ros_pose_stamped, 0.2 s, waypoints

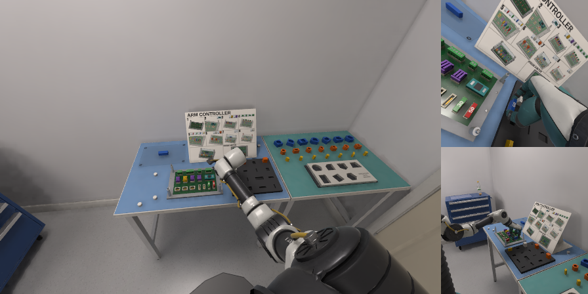R 529 -436 81, 0 0 -100, 86 -50 0, 12, tips 15 27 124, 15 64 125, 7 45 63, -10 42 56, -22 42 51. Base. Head -36 40. Camera 67 -55 761, 61 -45 -65, -59 -81 1
pose: {position: {x: 0.5290, y: -0.4356, z: 0.0805}, orientation: {x: -0.867, y: -0.498, z: -0.001, w: 0.001}}
gripper: {position: 0.0122}
thumb: {thumb_x: 0.0147, thumb_y: 0.0273, thumb_z: 0.1241}
index: {index_x: 0.0150, index_y: 0.0643, index_z: 0.1254}
middle: {middle_x: 0.0068, middle_y: 0.0446, middle_z: 0.0627}
ring: {ring_x: -0.0097, ring_y: 0.0423, ring_z: 0.0561}
little: {little_x: -0.0221, little_y: 0.0415, little_z: 0.0508}
base: {forward: 0.0000, left: 0.0000, turn_left: 0.000}
head: {pan: -0.627, tilt: 0.697}

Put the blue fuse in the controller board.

pose: {position: {x: 0.5476, y: -0.4040, z: 0.0815}, orientation: {x: -0.867, y: -0.499, z: -0.001, w: 0.000}}
gripper: {position: 0.0000}
thumb: {thumb_x: 0.0166, thumb_y: 0.0480, thumb_z: 0.1174}
index: {index_x: 0.0182, index_y: 0.0447, index_z: 0.1187}
middle: {middle_x: 0.0068, middle_y: 0.0446, middle_z: 0.0626}
ring: {ring_x: -0.0098, ring_y: 0.0424, ring_z: 0.0560}
little: {little_x: -0.0215, little_y: 0.0417, little_z: 0.0514}
